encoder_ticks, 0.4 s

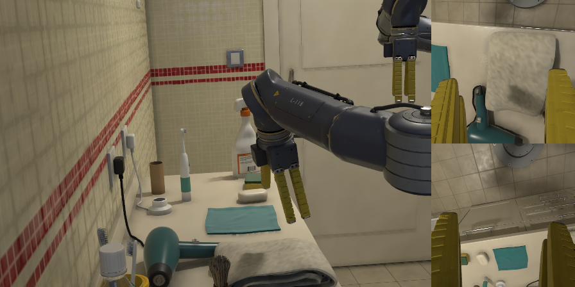R joints 96 14 -72 126 -119 128 -131, 365 0 305, 0 0 -100, -33 94 0, 110. L joints 51 77 -47 111 131 -104 110, 471 450 158, 4 -30 -95, -73 65 -23, 110. Camera -31 1419 533, 55 -80 -22, -83 -56 -5
3144,2212,1229,3478,697,3500,561,110,2632,2924,1510,3307,3535,859,3305,110

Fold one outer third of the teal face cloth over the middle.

3143,2212,1229,3479,697,3500,562,110,2764,2838,1398,3299,3521,813,3359,110
